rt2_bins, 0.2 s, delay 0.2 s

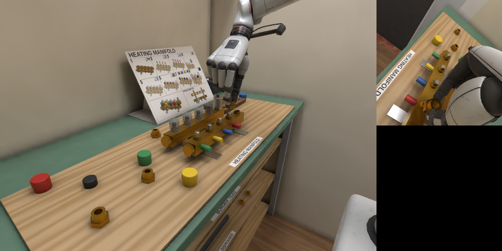R 549 -67 126, 2 -1 -100, -11 99 -1, 7, tips 21 47 177, 22 86 179, 9 64 89, -14 61 80, -31 60 72. Base. Camera 209 499 321, 63 -66 -41, -73 -68 -2

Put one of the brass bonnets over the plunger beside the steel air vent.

0 128 129 128 128 127 129 255 128 128 128 128 128 128 128 128 128 128 128 128 128 128 128 128 128 128
